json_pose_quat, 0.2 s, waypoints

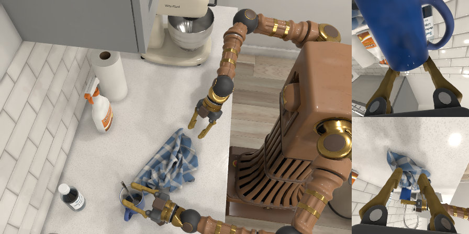R 483 156 84, 33 39 -86, -77 64 0, 38. L 670 440 107, 96 -27 -1, 27 96 1, 44. Camera 487 723 1118, 7 -51 -86, -99 -14 0
{"right": {"position": [0.483, 0.156, 0.084], "rotation": [0.241, -0.409, 0.873, 0.111], "gripper": 0.038}, "left": {"position": [0.670, 0.440, 0.107], "rotation": [0.697, 0.099, 0.704, -0.093], "gripper": 0.044}}

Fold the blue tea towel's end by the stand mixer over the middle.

{"right": {"position": [0.471, 0.193, 0.080], "rotation": [0.257, -0.436, 0.852, 0.131]}, "left": {"position": [0.671, 0.440, 0.099], "rotation": [0.691, 0.097, 0.710, -0.092], "gripper": 0.046}}
